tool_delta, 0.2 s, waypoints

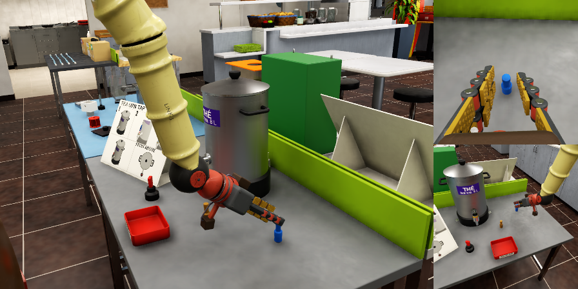R 112 500 819, 66 63 40, 52 -1 -85, 34. Base. Camera 583, -2 35 94, 100 4 0

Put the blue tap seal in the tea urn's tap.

R499500517500500500491 B500500500
